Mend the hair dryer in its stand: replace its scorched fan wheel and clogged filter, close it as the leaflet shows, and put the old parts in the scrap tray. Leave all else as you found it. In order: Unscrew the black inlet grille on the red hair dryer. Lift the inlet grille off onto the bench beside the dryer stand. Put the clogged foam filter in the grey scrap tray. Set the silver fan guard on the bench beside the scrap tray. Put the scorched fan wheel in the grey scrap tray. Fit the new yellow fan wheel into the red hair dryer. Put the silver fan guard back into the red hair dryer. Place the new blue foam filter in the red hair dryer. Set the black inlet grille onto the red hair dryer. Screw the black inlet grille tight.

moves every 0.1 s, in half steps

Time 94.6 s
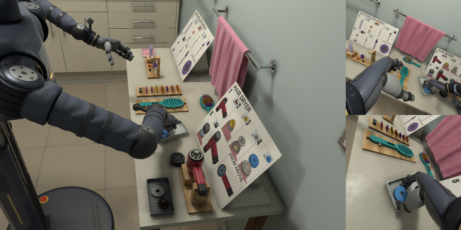C539 R506722491500600500544500590042t515518624i524575625m506575625r490540564l479539557e490643395 L454664547556554438426500433088t515505624i521402626m504402625r487401622l472401605e339602574

R500500500500504500500t501513498i499492499m500493498r500500497l501501497
R500498500500506500500m500493499r500500497
R498492500r500500497l500500498
R498474498r500500497l500500498
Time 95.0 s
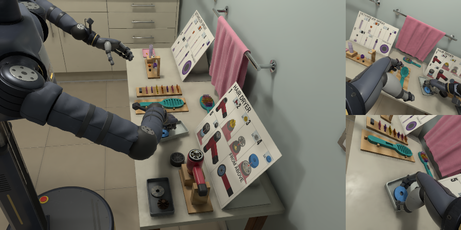C539 R506721491500600500546500589042t515518624i524575625m506575625r490540560l479540554e490643395 L454664547556554438426500433088t515505624i521402626m504402625r487401622l472401605e339602574

R501454494500502500500e514472488
R510438477500504500500i499493499r500501498l500501498
R520428457500506500500
R531426441500510500500
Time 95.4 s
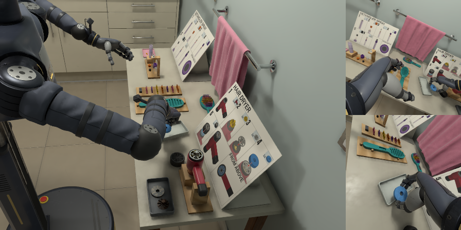C539 R509707485500600501550499587042t515518624i524575625m506575625r491541558l479541552e493636388 L454664547556554438426500433088t515505624i521402626m504402625r487401622l472401605e339603574

R537428431500512500500r499501499l500501499
R540430426500512502500
R541434422498510502500e496446430
R541440420498510500500r500501499e492448431
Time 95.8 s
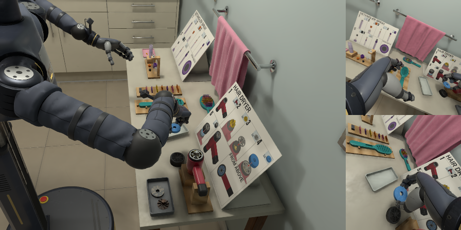C539 R518691468500600500557500582042t515518624i524575625m506575625r490541557l478542551e493625372 L454664547556554438426500433088t515505624i521402626m504402625r487401622l472401605e339603574

R539444418500512500500e484456430
R540446416500512502500e478460433
R544448414500512502500
R544456413500510500500
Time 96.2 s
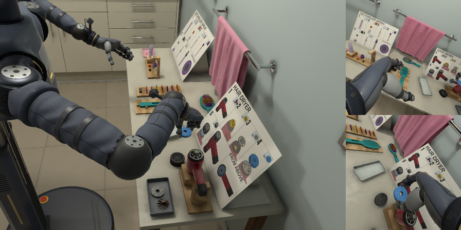C539 R527680449500600500564500576042t515518624i524575625m506575625r490542556l478542551e489616357 L454663547557554438426500433088t515505624i521402626m504402625r487401622l472401605e339602574

R544468414498510500500
R538484424498510500500
R532504437500508500500
R520524457500506500500
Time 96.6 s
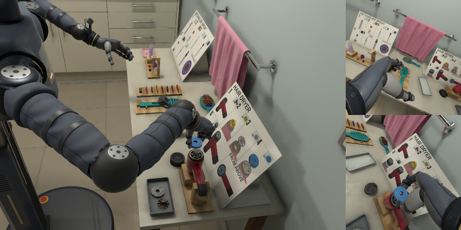C539 R535678434500600500569500572042t515518624i524575625m506575625r490542556l478542551e482614347 L454664547556554438426500433088t515505624i521402626m504402625r487401622l472401605e339602574

R510534477
R503524492
hold
R500500500
hold
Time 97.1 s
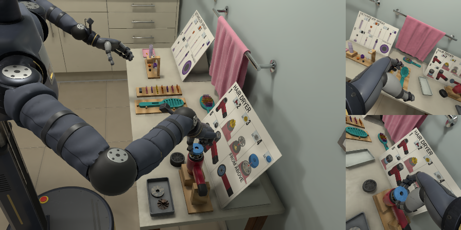C539 R536682432500600500570500572042t515518624i524575625m506575625r490542556l478542551e482615346 L454664547556554438426500433088t515505624i521402626m504402625r487401622l472401605e339602574

hold
R500504498
R502508498
R502510498
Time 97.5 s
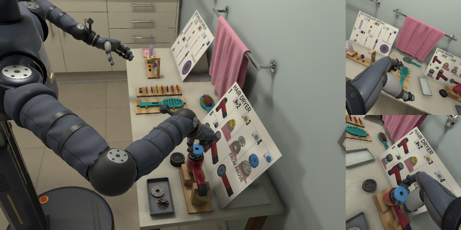C539 R536683432500600500570500572042t515518624i524575625m506575625r490542556l478542551e481616346 L454664547556554438426500433088t515505624i521402626m504402625r487401622l472401605e339602574

R500510500
R500512500
R500512500e504498503
hold
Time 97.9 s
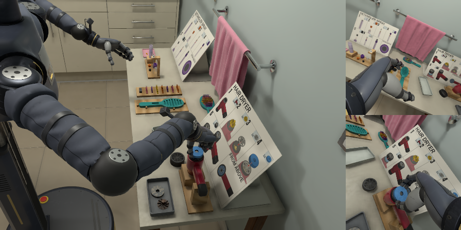C539 R536686432500600500570500572042t515518624i524575625m506575625r490542556l478542551e482616346 L454664547556554438426500433088t515505624i521402626m504402625r487401622l472401605e339603574

hold
hold
hold
R500508500t500510499i500495500m500495499r500501500
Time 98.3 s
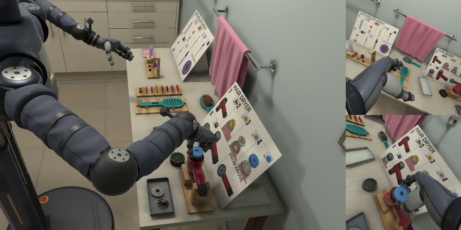C539 R536686432500600500570500572042t515518624i524575625m506575625r490542556l478542551e482616346 L454664547556554438426500433088t515505624i521402626m504402625r487401622l472401605e339603574

R500514500t500503500i500498500m500498500
R500510500500502500500t500499500i500501500m500501500r500499500
R500502500500504500500t500498500i500502500m500502500r500499500
R500500500500506500500t500497500i500504500m500504500
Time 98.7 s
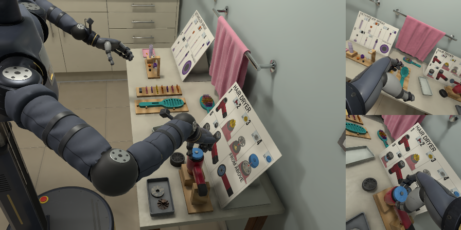C539 R536687432500600500571500570046t515516624i524577626m506577626r490542556l478542551e482617347 L454664547556554438426500433088t515505624i521402626m504402625r487401622l472401605e339603574

R500498500t500496500i500504500m500504500
R500498500500504500500t500489500i500511500m500511500r500500503l501498502
R500494500500504500500i500510500m500510500r500499504l501498505
R498478500r500499507l500499504
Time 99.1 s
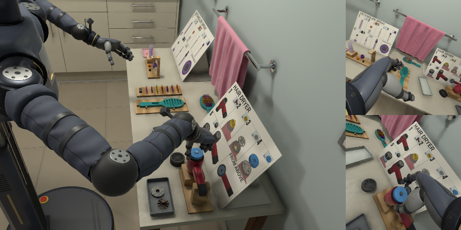C539 R536686432500600500573500568067t515505625i524588626m506588626r490541560l479540554e482617347 L454664547556554438426500433088t515505624i521402626m504402625r487401622l472401605e339603574

R495462503500502500500l500499503
R487466518r500500504
R475486536500498500500l500500502
R466518555r500500502l500500502
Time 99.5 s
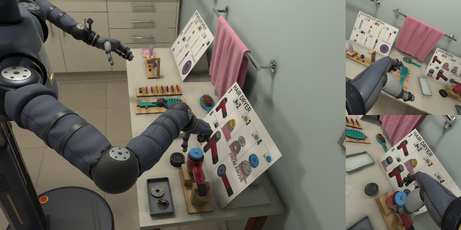C539 R533681436500600500573500568070t515504624i524589626m506589626r490541565l478539557e483615347 L454663547556554438426500433088t515505624i521402626m504402625r487401622l472401605e339603574

R459546568500496500500
R460566566500496500500l501500502e524534547
R463576556500496500500
R470582541500496500500
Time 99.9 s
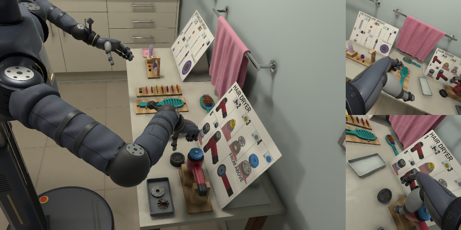C539 R525694450500600500571500570070t515504624i524589626m506589626r490540566l479539559e488623357 L454664547556554438426500433088t515505624i521402626m504402625r487401622l472401605e339603574

R479580527
R489568514500498500500
R495554507
R497530504
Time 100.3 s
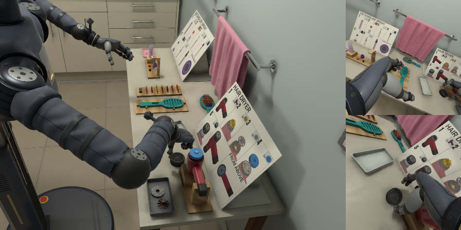C539 R521710454500600499570501571070t515504624i524589626m506589626r490540566l479539559e488632363 L454664547556554438426500433088t515505624i521402626m504402625r487401622l472401605e339603574

R500510500
R500500500
hold
R500502500
R500520500
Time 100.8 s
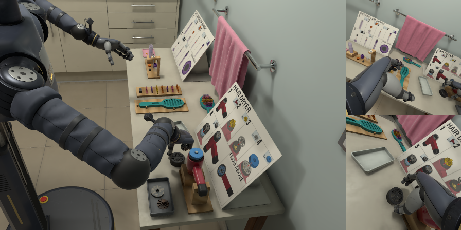C539 R522711454500600500570500571070t515504624i524589626m506589626r490540566l479539559e487633363 L454664547556554438426500433088t515505624i521402626m504402625r487401622l472401605e339603574

R500538500
R502542498
R502536500e498514510
R500528500e499508508
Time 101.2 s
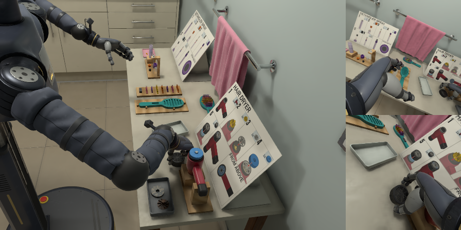C539 R522719454500600500570500571070t515504624i524589626m506589626r490540566l479539559e487637365 L454664547556554438426500433088t515505624i521402626m504402625r487401622l472401605e339603574

R498520500
R498510500
hold
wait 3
Rt500505500i500496500m500495500
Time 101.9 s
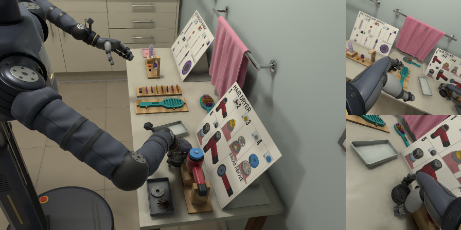C539 R522722454500600500570500571070t515504624i524589626m506589626r490540566l479539559e486638366 L454664547556554438426500433088t515505624i521402626m504402625r487401622l472401605e339603574

R500500500500504500500
Rt500505500m500495500
R500500500500504500500t500504500i500496500m500495500
R500500500500504500500t500504500i500496500m500495500
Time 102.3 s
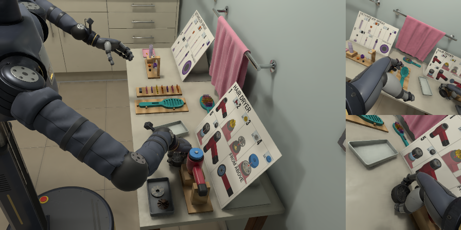C539 R522722454500600500572500569059t515510624i524584626m506583626r490540566l479539559e486639366 L454664547556554438426500433088t515505624i521402626m504402625r487401622l472401605e339602574

R500500500500504500500t500504500i500496500m500495500
R500500500500506500500t500499500i500495500m500500499
Ri500495500
R498500500500504500500t500505500i500499500m500497500
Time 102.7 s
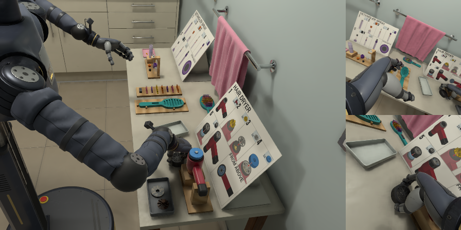C539 R522722454500600500575500567057t515509624i524580626m506581625r490540566l479539559e486640366 L454664547556554438426500433088t515505624i521402626m504402625r487401622l472401605e339602574

R500500500500506500500t501514499i499497499m500493499r500500498l500500498
R500498500t501521498i499494499m500490499r500500497
R500492500500504500500t501520498i499492499m500490498l501500497
R500474500500500500500t501520497i499490499m500489498r500500497
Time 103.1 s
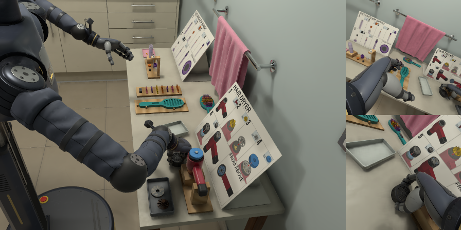C539 R522721454500600500577500564053t515512625i524580625m506580625r490540564l479539557e485640366 L454664547556554438426500433088t515505624i521402626m504402625r487401622l472401605e339602574

R500456498500494500500r500500497l501500498
R501444496500484500500r500500497l500500498
R500438498500474500500r500500497l500500498
R503434496500468500500e513438482
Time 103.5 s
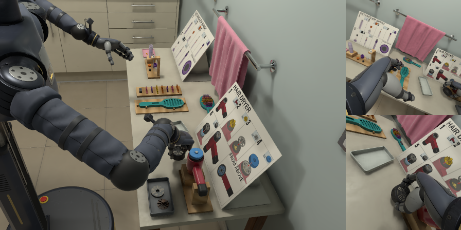C539 R522710453500600500569500572053t516512624i524580625m506580625r491540560l479539554e487633362 L454664547556554438426500433088t515505624i521402626m504402625r487401622l472401605e339603574

R503432494500466500500r500501497l500501498e513432482
R505432493500464500500
R506436491500464502500
R508436489500466502500r499501499l500501499
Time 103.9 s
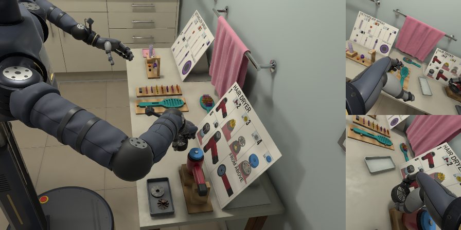C539 R523695452500600500547500588053t516512624i524580625m506580625r491541557l479540552e489619359 L454663547556554438426500433088t515505624i521402626m504402625r487401622l472401605e339603574

R511438484500466502500
R512438480500464502500
R514440476500464500500r500501499l500501499
R518444471502464500500
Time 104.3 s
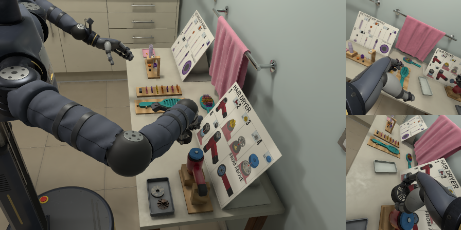C539 R525681448500600499523500597053t516512624i524580625m506580625r490542557l478541551e488612355 L454664547556554438426500433088t515505624i521402626m504402625r487401622l472401605e339603574

R523450465500464502500
R528464458500464502500
R531480453500464500500
R531506451500466500500
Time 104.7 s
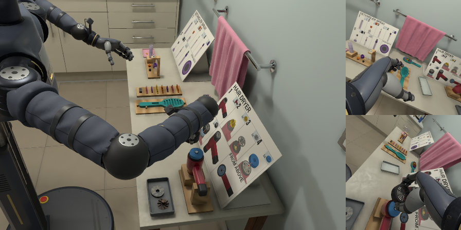C539 R531673439500600500496500600053t516512624i524580625m506580625r490542556l478542551e487612353 L454664547556554438426500433088t515505624i521402626m504402625r487401622l472401605e339603574

R528524458500468500500
R519536473500476500500e509514518
R511536486500486500500
R505522495
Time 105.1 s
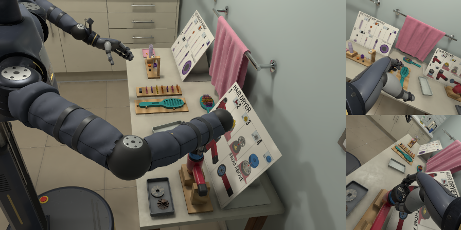C539 R536680432500600500478499598053t516512624i524580625m506580625r490542556l478542551e488616356 L454664547556554438426500433088t515505624i521402626m504402625r487401622l472401605e339603574

hold
hold
hold
R500510500
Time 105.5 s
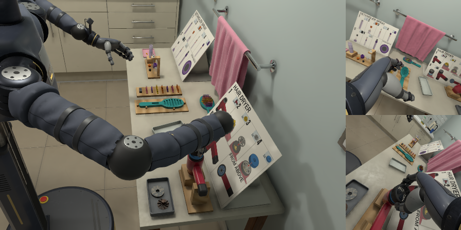C539 R536681432500600500478500597053t516512624i524580625m506580625r490542556l478542551e489617357 L454664547556554438426500433088t515505624i521402626m504402625r487401622l472401605e339603574

R500518502
R498520502
R498516502498500500500
R497512504492500499500
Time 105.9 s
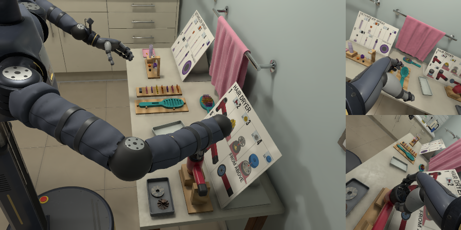C539 R536685432500600499478501597053t516512624i524580625m506580625r490542556l478542551e489618357 L454664547556554438426500433088t515505624i521402626m504402625r487401622l472401605e339603574

R499508508488500498500
R499506506492500497500
R500504502496500497500
R501504496
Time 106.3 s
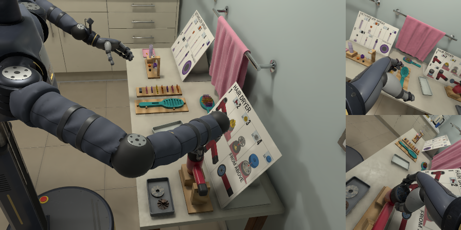C539 R536686433502600494478507597053t516512624i524579625m506580625r490542556l478542551e490618359 L454664547556554438426500433088t515505624i521402626m504402625r487401622l472401605e339603574

R501502492502500500500
R501504492506500503500
R501506494510500502500t500520497m500488497
R500506498508500501500
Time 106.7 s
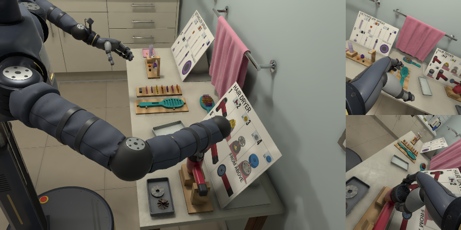C539 R536687432501600499478501597053t515512624i524579625m506579625r490542556l478542551e489619358 L454664547556554438426500433088t515505624i521402626m504402625r487401622l472401605e339603574

R500504500504500501500
R500502502502500500500
hold
hold
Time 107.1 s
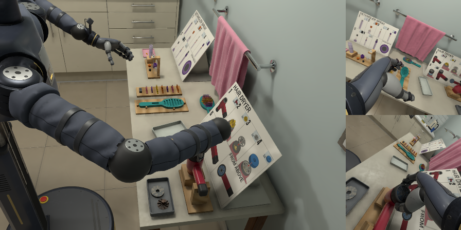C539 R536687432500600500478500598053t515511624i524579625m506579625r490542556l478542551e489620358 L454664547556554438426500433088t515505624i521402626m504402625r487401622l472401605e339603574

R498502500500514500500t501531494i499487498m499485496
R498500500500532500500t502537491i499484497m499482494
R500500500500552500500t503538491i499483497m499480494e485478469
R500502500500566500500i498483497e486462467
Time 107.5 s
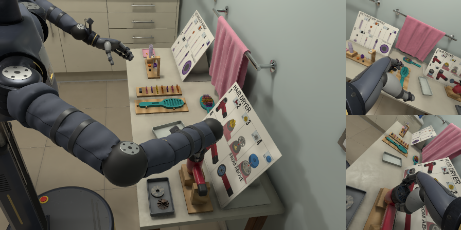C539 R536687432500600500507500600052t514512624i525578625m506579625r490542556l478542551e486618353 L454664547556554438426500433088t515505624i521402626m504402625r487401622l472401605e339602574

R500502500500570500500t505538490
R498502498500564500500
R500502500500556500500
R498502500500552502500e502470500
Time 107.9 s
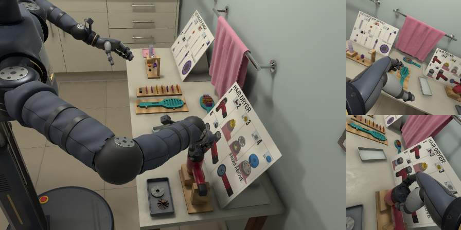C539 R536687432500600500547500588052t515512624i524579625m505579625r490542556l478542551e484610349 L454664547556554438426500433088t515505624i521402626m504402625r487401622l472401605e339603574

R498502500500552502500
R498502500500556500500
R498502500500562500500
R500502500500564500500
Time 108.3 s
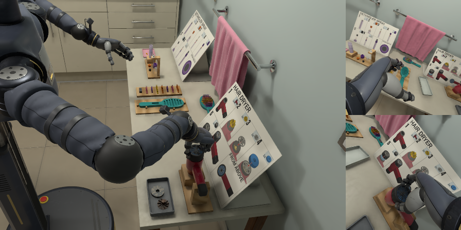C539 R536687432500600500582500557052t515512624i524579625m505579625r490542556l478542551e484609349 L454664547556554438426500433088t515505624i521402626m504402625r487401622l472401605e339603574

R500504500500574500500
R500502500500594502500e526520545
R500502500498606502500e537518566
R500504502498608500500e540524582
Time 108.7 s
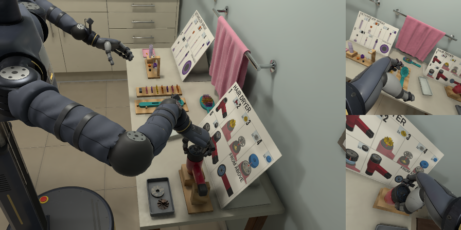C539 R536687432500600501599500490052t515512624i524579625m505579625r490542556l478542551e489614357 L454664547556554438426500433088t515505624i521402626m504402625r487401622l472401605e339602574

R500504502498610502500e537526588
R500502500500610502500e530528591
R498502502498608502500e522530589
R498504502498608502500e516530588
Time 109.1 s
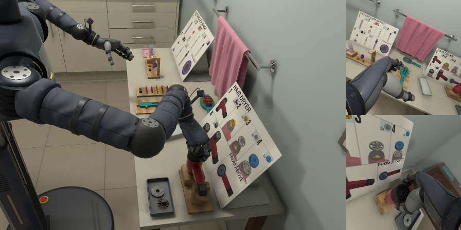C539 R536688432501600501561500421052t515512624i524579625m505579625r490542556l478542551e495620375 L454664547556554438426500433088t515505624i521402626m504402625r487401622l472401605e339602574

R498504502500610502500e511524583
R498504502499610504500e512498579
R496504501499608504500e513472575
R498504502500608502500e509466571
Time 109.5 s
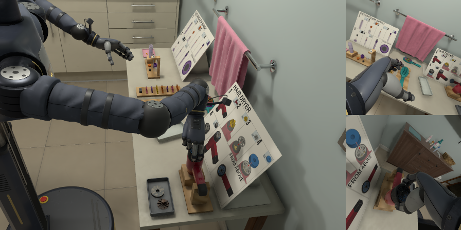C539 R536688432501600500493500400052t515512624i524579625m505579625r490542556l478542551e498619392 L454664547557554438426500433088t515505624i521402626m504402625r487401622l472401605e339603574

R499502504502584502500e505474552
R499502504502542502500e502490525
R498502502t502538490i498482497
hold
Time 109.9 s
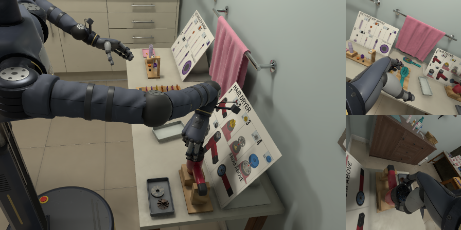C539 R536688432501600500456500410052t515512624i524579625m505579625r490542556l478542551e499616399 L454664547556554438426500433088t515505624i521402626m504402625r487401622l472401605e339603574

hold
R497502504t500520497i499491499m500490498e502484511
R498502502500502502500t500499500i500499500m500499500e501466516
R498502502502504502500t500498500i500501500m500501500e502464521
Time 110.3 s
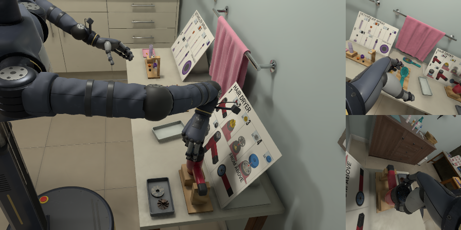C539 R536688432500600500455500411055t515510624i524580625m505580625r490542556l478542551e499612400 L454663547557554438426500433088t515505624i521402626m504402625r487401622l472401605e339603574

R498502502502498500500t500498500i500503500m500502500e503466517
R500502502500462500500t500498500i500504500m500504500e502464502
R500498500500422500500t500493500i500507500m500508500r500499502l500499501e501462484
R500496498500404500500t500493500i500509500m500510500r500497503l500500503e500458467
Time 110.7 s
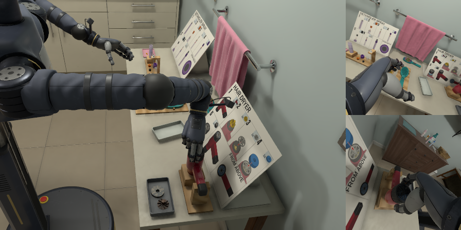C539 R536688432500600500492500400066t516505624i524586626m505587625r490542557l478541552e499604401 L454664547556554438426500433088t515505624i521402626m504402625r487401622l472401605e339603574

R498498498500400500500t500496500i500506500m501505500r500499506l500499503e500470455
R500498500500400500500i500502500r500499504l501498506e499488439
R500500500500402500500t499501500r500500503e495500426
R500502500500402500500r500500502l500500503e490500419
